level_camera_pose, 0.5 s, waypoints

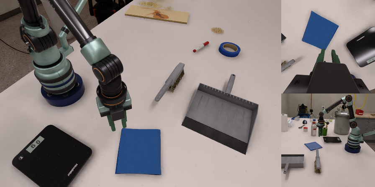R -62 460 249, 0 100 0, -94 0 -33, 23. Camera 1494, 1 77 63, 100 -1 0
R484615312500600500406500467023

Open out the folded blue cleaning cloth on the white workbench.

R485635306501600499400501503023
